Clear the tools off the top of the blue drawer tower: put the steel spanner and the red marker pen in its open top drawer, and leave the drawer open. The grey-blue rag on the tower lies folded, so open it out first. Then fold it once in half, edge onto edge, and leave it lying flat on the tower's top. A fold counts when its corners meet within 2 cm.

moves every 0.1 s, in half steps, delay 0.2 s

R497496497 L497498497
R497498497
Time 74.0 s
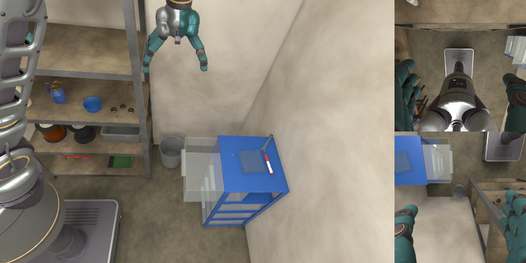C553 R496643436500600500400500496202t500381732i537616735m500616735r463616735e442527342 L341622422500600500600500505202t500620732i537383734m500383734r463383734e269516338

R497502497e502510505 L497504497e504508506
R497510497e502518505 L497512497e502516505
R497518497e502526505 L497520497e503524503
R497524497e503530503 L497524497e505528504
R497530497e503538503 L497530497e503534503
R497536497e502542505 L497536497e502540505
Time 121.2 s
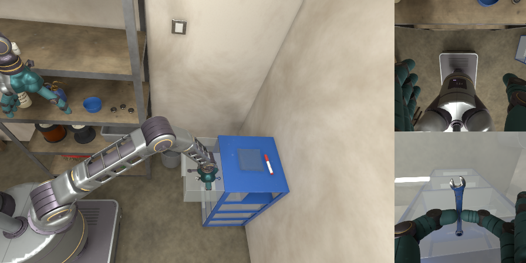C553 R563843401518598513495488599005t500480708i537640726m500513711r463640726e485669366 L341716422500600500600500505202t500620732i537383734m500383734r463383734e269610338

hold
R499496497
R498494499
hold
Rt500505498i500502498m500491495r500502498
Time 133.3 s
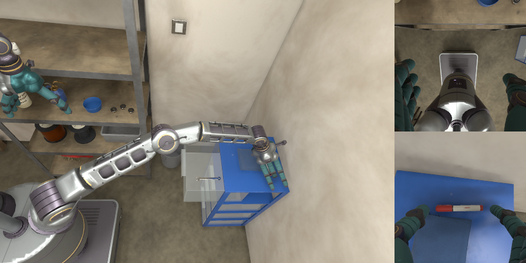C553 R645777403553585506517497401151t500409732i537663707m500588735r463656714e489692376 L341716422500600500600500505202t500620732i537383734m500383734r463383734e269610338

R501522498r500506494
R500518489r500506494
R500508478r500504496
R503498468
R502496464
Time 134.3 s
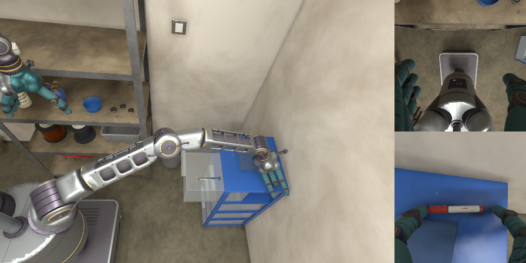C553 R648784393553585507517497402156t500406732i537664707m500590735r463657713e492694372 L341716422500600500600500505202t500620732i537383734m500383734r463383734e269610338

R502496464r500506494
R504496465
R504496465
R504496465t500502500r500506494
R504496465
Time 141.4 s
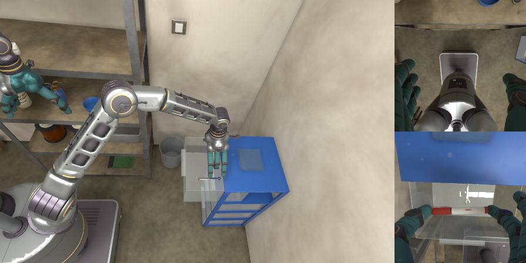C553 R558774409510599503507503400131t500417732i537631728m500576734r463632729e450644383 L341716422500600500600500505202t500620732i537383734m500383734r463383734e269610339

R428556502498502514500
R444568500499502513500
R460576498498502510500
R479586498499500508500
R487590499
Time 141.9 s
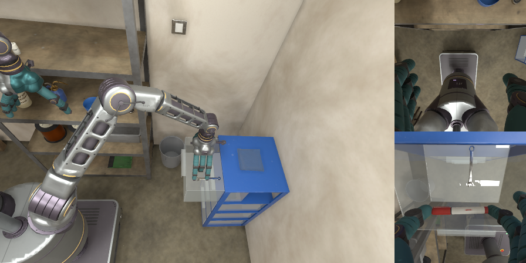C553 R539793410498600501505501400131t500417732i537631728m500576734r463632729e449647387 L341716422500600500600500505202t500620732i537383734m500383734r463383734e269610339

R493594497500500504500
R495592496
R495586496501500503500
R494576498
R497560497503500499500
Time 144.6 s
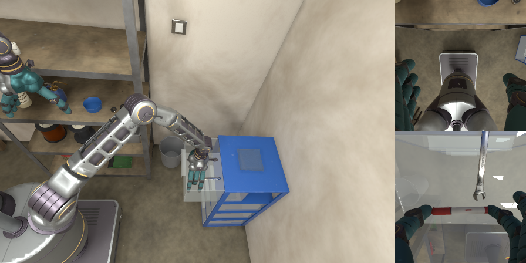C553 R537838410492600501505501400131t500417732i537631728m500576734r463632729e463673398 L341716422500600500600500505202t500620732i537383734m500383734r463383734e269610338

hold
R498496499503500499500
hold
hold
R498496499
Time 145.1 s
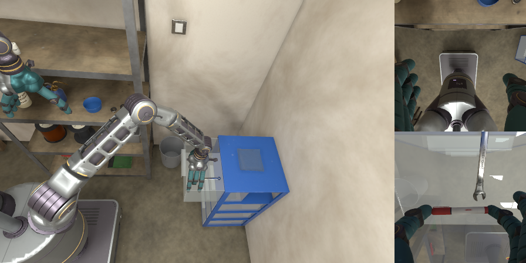C553 R537838410493600501505501400131t500417732i537631728m500576734r463632729e463674398 L341716422500600500600500505202t500620732i537383734m500383734r463383734e269610339

Rm500494501
Rt500502500m500497500
R499494497t500499500m500500499
Rm500501500
Rt500498500m500502500
Rt500497500m500502500
R498496499t500494501i500502499m500504500r500502499
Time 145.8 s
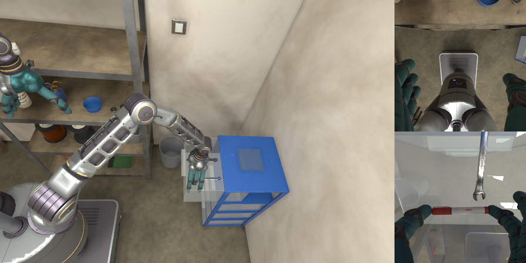C553 R537838410493600501505502400134t500416732i537631728m500578734r463632729e463673398 L341716422500600500600500505202t500620732i537383734m500383734r463383734e269610338

Rt500484501i500517491m500514500r500517490
Rt500482501i500520488m500518501r500522486
Rt500486500i500521486r500521486
Rt500493499i500517487m500506500r500516488
Rt500499499i500512490r500511491
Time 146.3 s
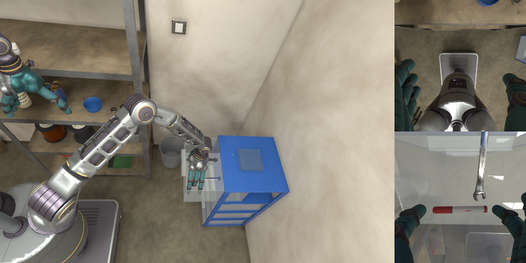C553 R537838410493600501505502400167t500399733i537648719m500594735r463649718e463673398 L341716422500600500600500505202t500620732i537383734m500383734r463383734e269610338

R499494497t500502499i500508494r500507494
R499486497t500503500
R498478499t500503500
R498464499t500503500r500501499
R498450499t500503500
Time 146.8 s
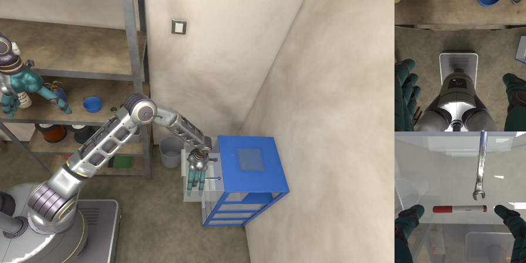C553 R537836410493600502505502400171t500398732i537664707m500597735r463663707e463672397 L341716422500600500600500505202t500620732i537383734m500383734r463383734e269610338

R501424498
R501402498m500498500
R501390498t500506500i500500499m500493500
R503390497t500511500m500488500
R507390499i500501499m500488500
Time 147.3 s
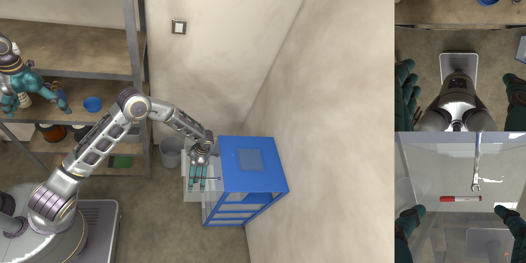C553 R537816410494600502504503400165t500402732i537663707m500594734r463664707e457658392 L341716422500600500600500505202t500620732i537383734m500383734r463383734e269610339

R509390499t500508500m500488500
R514396497t500506500m500488500
R523404497t500506500m500488500
R538416499498500499500t500507499m500488500
R553426499499500493500t500509499m500488500
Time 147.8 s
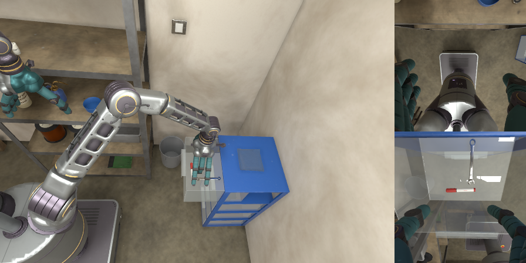C553 R540791410494600502504503400136t500413732i537665706m500577734r463664707e452648386 L341716422500600500600500505202t500620732i537383734m500383734r463383734e269610339

R566438498498498490500t500509500m500488500
R580448495499498487500t500510500m500488500
R591458495500500485500t500510500m500488500
R596462493498500484500t500509500m500488500
R598466494499500482500t500510500m500488500
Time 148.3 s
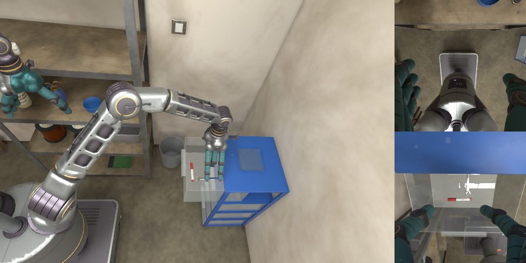C553 R557774409502600501505501400106t500425732i537664706m500559734r463664707e453647384 L341716422500600500600500505202t500620732i537383734m500383734r463383734e269610338

R597472496501500483500t500512500m500495500
R596480495502500481500t500512500m500495500
R595488497502500481500t500512500
R590496497501500483500t500512500
R587504496501500483500t500501500m500499500
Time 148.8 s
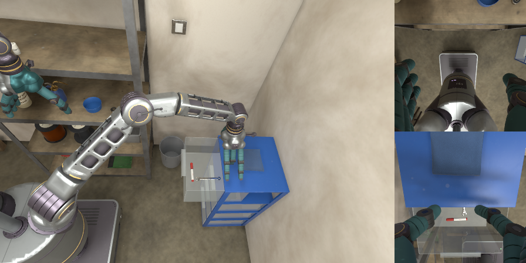C553 R584767408514599499505498400078t500440732i537664706m500547734r463664707e463657385 L341716422501600500600499505202t500620732i537383734m500383734r463383734e269610338

R584510497503500484500t500502500i500496503m500495499r500497503
R584514497503498484500t500503500i500499500m500499500r500501500
R584518497503498484500t500505500i500501499m500501500
R584520497503500484500t500505500r500501499
R581522498502500486500t500501500m500501500
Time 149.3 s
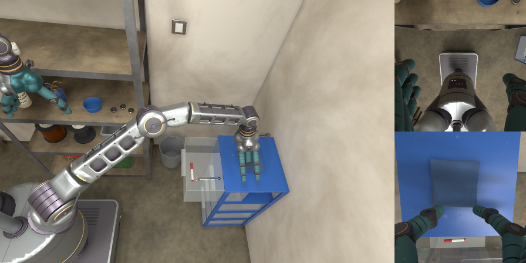C553 R607770408525597498505496400067t500447732i537662708m500543734r463664707e476673383 L341716422501600500600499505202t500620732i537383734m500383734r463383734e269610338

R575524497504498486500t500502499i500496504m500495499r500498502
R557528498505498489500t500501500i500500501m500501500r500502498
R536528498t500503500i500498502m500497500r500501499
R515518500i500501499m500503501r500503497
R504506500t500501500r500504496
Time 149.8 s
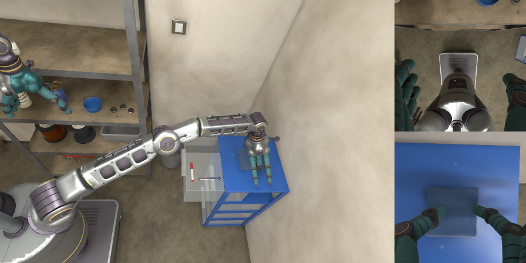C553 R626777407532595497505496400064t500451732i537664707m500543734r463661709e490694376 L341716422501600500600499505202t500620732i537383734m500383734r463383734e268610338

R500496500502500496500i500505496
Rm500501500r500505495
Ri500503497
Rr500505495 L501498498
L503500499501502498500
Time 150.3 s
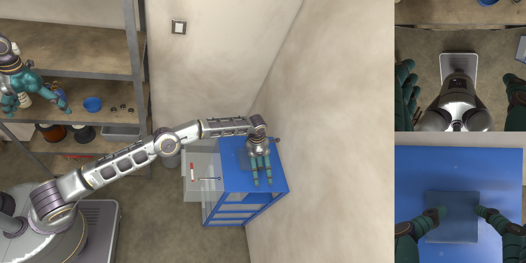C553 R628779407534594498505496400064t500452732i537664706m500545735r463661710e491697375 L341716422500600500600500505202t500620732i537383734m500383734r463383734e269610338

R494494498 L511502500501504498500
L519504502501508498500
L530508502502510496500
L538510503502512494500
L544514504503516493500
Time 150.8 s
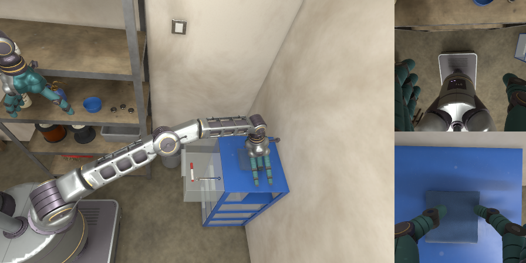C553 R627778408534594498505497400064t500452732i537665706m500545735r463660710e491696376 L345717423502600500600498500202t500620732i537383734m500383734r463383734e270610340

L551516507501518492500
L559520505502520490500
L568522505503522488500
L575524502504524486500
L582526500504526484500
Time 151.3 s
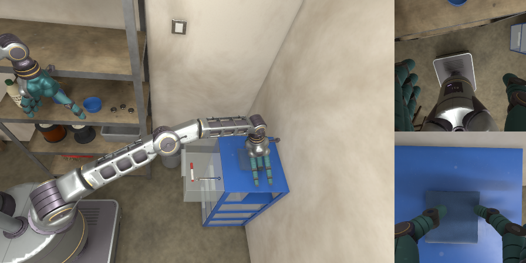C553 R627779408534594498505497400064t500452732i537664706m500545735r463660710e490696376 L361723425509600500598492482202t500620732i537383734m500383734r463383734e277611347

L590530499504526484500
L595530497505528483500e529514545
L601532493506530481500e527516549
L604532490507530479500
L611532484506530476500
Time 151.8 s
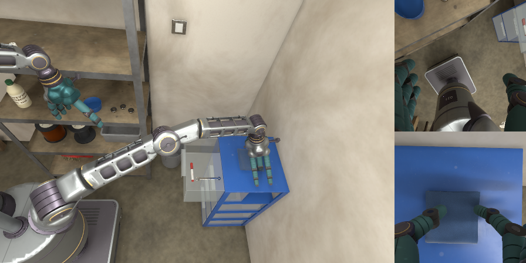C553 R628779408534594498505497400064t500452732i537664706m500545735r463660710e490696376 L384731425519598500589483459202t500620732i537383734m500383734r463383734e284613356

L614532481506532475500
L618532478507532473500
L620530473507530473500
L622528469508530471500
L621526465509530469500
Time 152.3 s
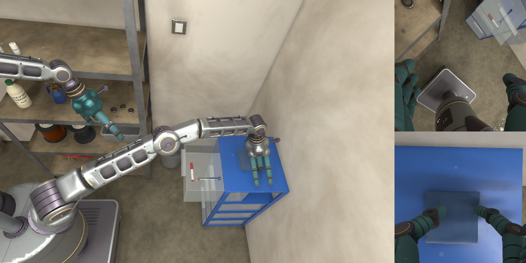C553 R628779408535594498505497400064t500452732i537665706m500545735r463660710e490695376 L416740421536593496568471433202t500620732i537383734m500383734r463383734e294618369

L620522464510528467500e537538555
L619518460510526467500e538540553
L618514457510524467500e537546555
L614510457510522465500e537552557
L609506457510520465500e534554558
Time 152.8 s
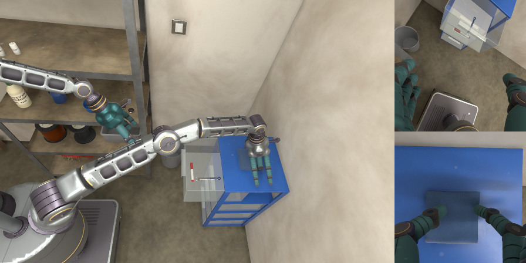C553 R628779408535594498505497400064t500452732i537665706m500545735r463660710e490695376 L450747411555583490539464415202t500620732i537383735m500383734r463383734e305627383

L604502460510516465500e533558560
L601498462510514465500e532562557
L596494465510510465500e532566557
L590492467511508468500e530570556
L582490470511506468500e531572555
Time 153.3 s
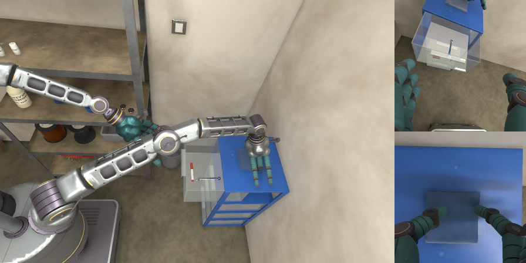C553 R628779408534594498505496400064t500452732i537665706m500545735r463660710e490695376 L480749401573567486513466407202t500620732i537383735m500383734r463383734e316640395

L576488476511504470500
L569486481510500472500
L563486485512498472500
L557486489511496474500e526582546
L553486494509494478500e525582543
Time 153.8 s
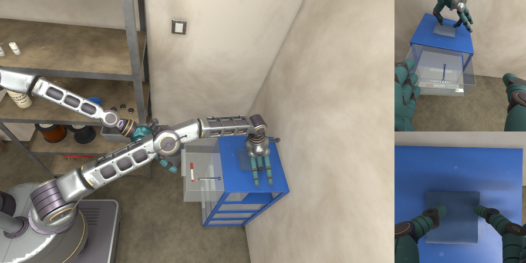C553 R628779408534594498505496400064t500452732i537665706m500545735r463660710e490695376 L502747395586549488501475403202t500620732i537383735m500383735r463383734e325655406

L546488500510494481500e525582539
L540490504512492483500e524582536
L533492505509490484500e523582534
L529494508508490486500e521578528
L523496512509490489500e519578526
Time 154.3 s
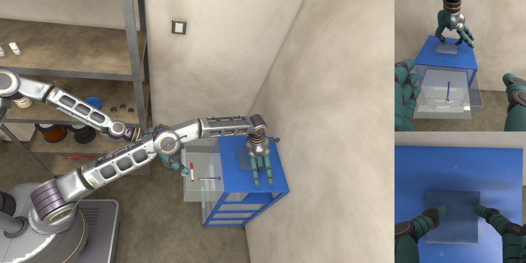C553 R628779408534594498505496400064t500452732i537664706m500545735r463660710e490695376 L516744395593535497503486401202t500620732i537383735m500383734r463383734e331672414

L518500514508490491500e518574523
L516498513508490492500e517570520
L514500513507490494500e517566516
L510504513506490496500e517560512
L507506514506492496500e515556511
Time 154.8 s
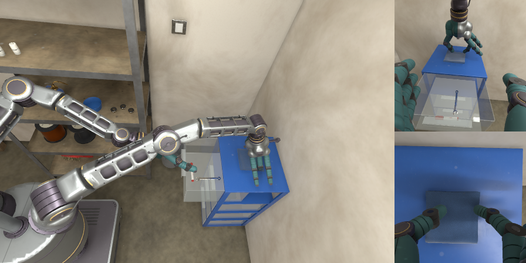C553 R628779408534594498505496400064t500452732i537665706m500545735r463660710e490695376 L522745399595529508510493401202t500620732i537383735m500383735r463383735e335687419

L505504513505492498500e514550508
L502504512503492499500e515548506
L501506509503492499500e514542504
L501504509503494499500e512536503
L499504506502496501500e510530502
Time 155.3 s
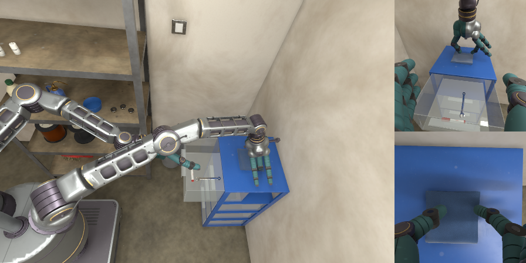C553 R628779408534594498505496400064t500452732i537665706m500545735r463660710e490695376 L524747403595528517518498402202t500620732i537383735m500383734r463383735e338698421

L498500504502496501500e511524500
L499502502e509518499
L497500501503498499500e509516499
Le507510499
hold
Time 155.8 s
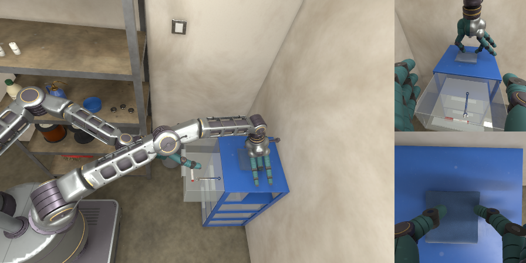C553 R628779408534594498505496400064t500452732i537665706m500545735r463660710e490695376 L525749406594528521522500402202t500620732i537383735m500383735r463383735e339704422

L499496497
L499496497
hold
hold
hold
L497494497
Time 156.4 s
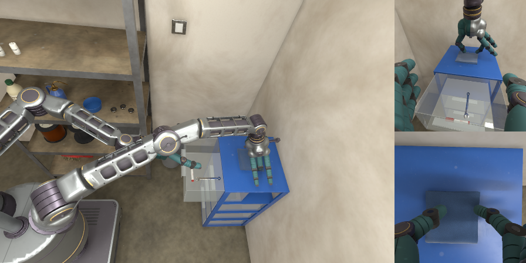C553 R628779408534594498505496400064t500452732i537664706m500545735r463660710e490695376 L525749406594527521522500402202t500620732i537383735m500383735r463383735e339705422

L495492496
hold
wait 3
Li500492497r500492497
Li500476489r500476489
Li500471485r500471485
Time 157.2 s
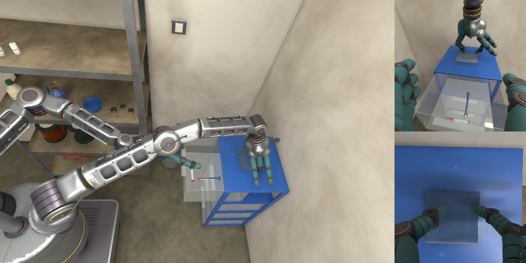C553 R628779408534594498505496400064t500452732i537664706m500545735r463660710e490695376 L524749405594527521522500402202t500620732i537383734m500383735r463383734e339705422

Li500470482r500470482
Li500479486r500479486
Li500484488r500484488
Li500489491r500489491
hold
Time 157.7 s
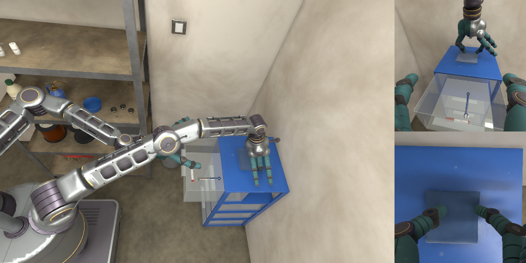C553 R628779408534594498505496400064t500452732i537664706m500545735r463660710e490695376 L524748405594527521522500402202t500620732i537344713m500383735r463344713e339705422

hold
R497500497
R497504497
R494506498
R494506498
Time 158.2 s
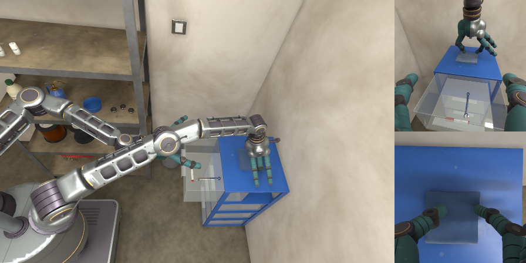C553 R628779408534594498505496400064t500452732i537665706m500545735r463660710e490696376 L524748405594527521522500402202t500619732i537336706m500383735r463336706e339705422

R494504498
R495504496
R495504496
R495506496
R494506498
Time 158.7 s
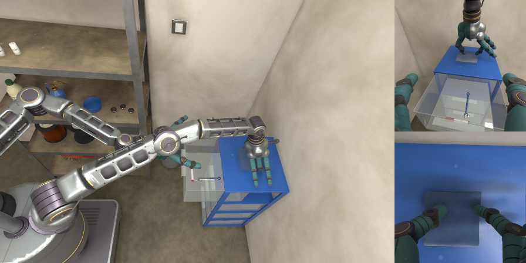C553 R628782408534594498505496400064t500452732i537665706m500545735r463660710e490696377 L524748405594527521522500402202t500619732i537336706m500383735r463336706e339705422

R494506498
R495504496
R495496496
hold
hold
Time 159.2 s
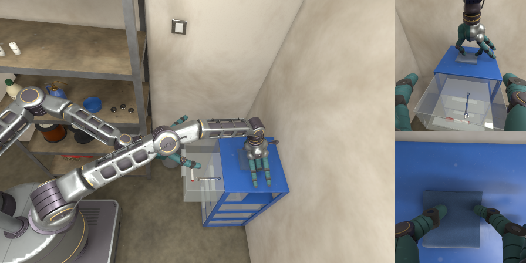C553 R628784408534594499505497400064t500453731i537664706m500545735r463660710e490696377 L524748405594527521522500402202t500619732i537336706m500383735r463336706e339705422

Rt500499501
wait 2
R496498500t500501500m500499500r500504496
R497498503t500503499i500496503m500495499r500502498
R496498505t500505499i500490508m500492499r500496503
R494498504i500490508r500493506
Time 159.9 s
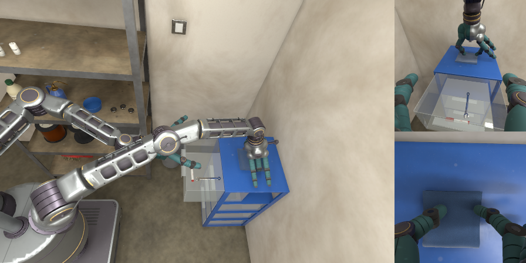C553 R628783408534594499505497400064t500453732i537665706m500545735r463660710e490696377 L524748405594527521522500402202t500619732i537336706m500383735r463336706e339705422

Rt500504500i500490508m500495499r500492506
Rt500504500i500490507m500496499r500495503
Ri500490507m500496499r500496503
Rt500503500i500489507r500493505
Rt500499501i500516488m500501501r500515487
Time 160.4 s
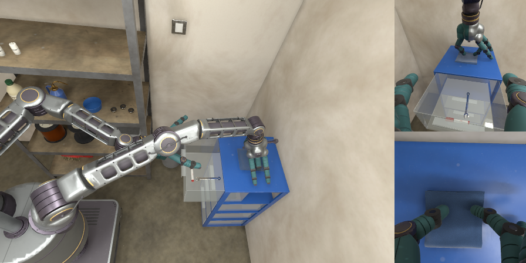C553 R628784409534594499505497400050t500459731i537651717m500537733r463649719e490698377 L524748405594527521522500402202t500619732i537336706m500383735r463336706e339705422

Rt500502500i500514490m500498500r500513490
R495496496t500502500i500502499m500496500r500504497
Rt500503500i500490508r500490508
Rt500503500i500490508m500496500r500490508
Rt500494501i500513489m500509502r500511491
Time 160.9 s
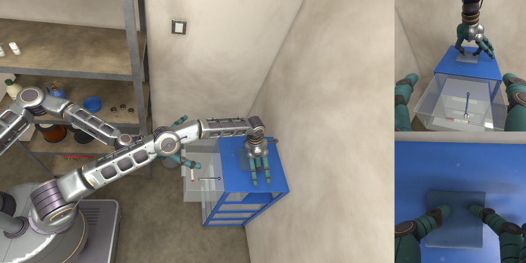C553 R627784409534594499505497400044t500461731i537657713m500533733r463658712e490698377 L524748405594527521522500402202t500619732i537336706m500383735r463336706e339705422

R495496491t500488501i500515488m500514502r500513490
R495498487t500486501i500514489m500513501r500511491
R495498487502500501500t500488501r500505496
R496498490t500491501
R497498492i500502498m500502500
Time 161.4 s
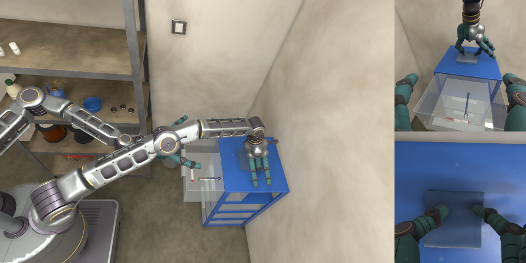C553 R627784408534594499505497400059t500455731i537664707m500542735r463661709e490696377 L524748405594527521522500402202t500619732i537336706m500383735r463336706e339705422

Rt500502500m500497500
R495498502t500504500m500496500
R496498505t500505500
R497498503t500505500
Rt500505500
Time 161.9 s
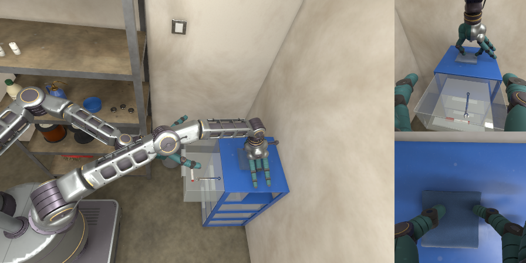C553 R627784408534594500505498400063t500451732i537662709m500542734r463662709e490696377 L524748406594527521522500402202t500619732i537336706m500383735r463336706e339705422

Rt500503499i500502498m500495499r500502498
Rt500507498i500498502m500487497r500497502
Rt500512497i500492506m500480495r500492506
Rt500512497i500489509m500482495r500489508
Rt500511498i500489509m500488497r500492506
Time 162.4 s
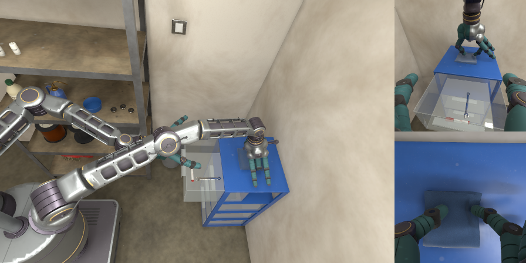C553 R628784408534594500505498400051t500457731i537660710m500536733r463660711e490697377 L524748405594527521522500402202t500619732i537336706m500383735r463336706e339704422

Rt500505500i500493505m500497501r500496503
Rt500501502i500495504m500503503
Ri500496502m500505503r500501499
R494496498501500498500i500499500r500503498
R494496498t500499501i500504497m500503502r500506496
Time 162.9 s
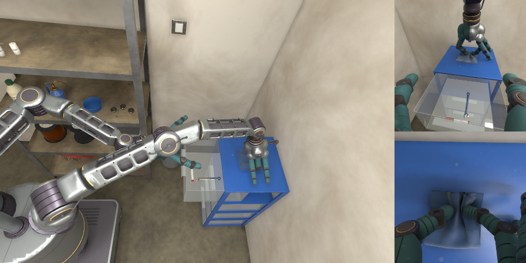C553 R628784408534594499505498400023t500469729i537645722m500520731r463642724e490697377 L524748405594527521522500402202t500619732i537336706m500383735r463336706e339705422

Ri500512492m500503502r500510493
Ri500515489r500510493
Rt500499501i500513490r500509493
Ri500510492r500508493
Ri500511491r500507494
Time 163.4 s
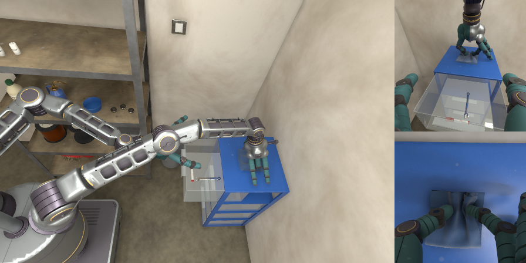C553 R627784408534594500505498400029t500468731i537646721m500525734r463649720e490696377 L524748405594527521522500402202t500619732i537336706m500383735r463336706e339705422

Rt500501500i500511491m500499500r500503497
R496498500t500505499i500507494m500493498r500497502
R496498505t500510497i500502498m500486495r500491507
R495498507t500512497i500496503m500483494r500490507
R495496507t500510497i500495504m500486495r500489507
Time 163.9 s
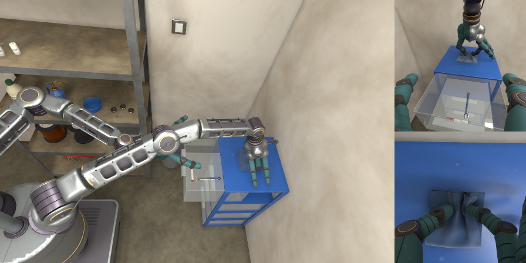C553 R627784409534594500505498400027t500469731i537653716m500524733r463656713e490696377 L524748405594527521522500402202t500619732i537336706m500383735r463336706e339705422

R496494505t500508498i500496503r500489507
R497494503t500506499i500498502m500493499r500489507
Rt500506499i500498501r500489506
Rt500506499m500492498r500489506
Rt500508498i500495503m500491497r500491505
